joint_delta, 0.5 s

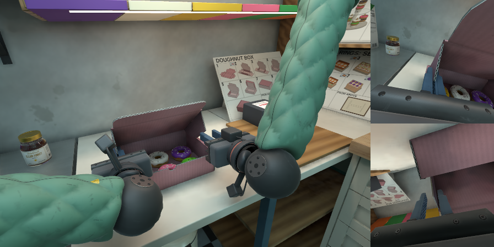R joints 127 19 -146 141 -163 100 147, 660 -126 111, 98 -13 -11, 14 99 2, 26. L joints 105 40 -124 132 -6 -84 116, 744 102 100, 99 -9 -9, -9 -100 2, 2. Torso joints 563. Base. Camera 296 166 354, 78 -47 -40, -53 -85 -4

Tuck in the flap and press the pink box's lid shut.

L502493504465509532502498 B471502500
